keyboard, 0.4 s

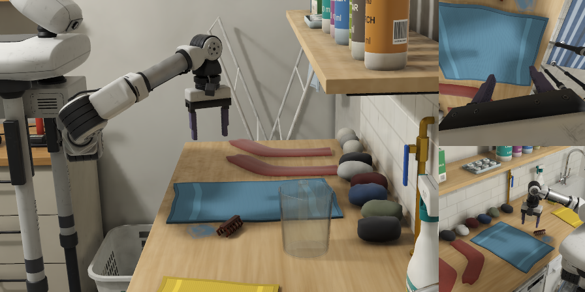R -42 431 1665, 0 100 1, -95 0 -32, 72. Camera 628, -1 27 96, 100 4 0

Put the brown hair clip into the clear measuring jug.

> d17 f29 s72 e17
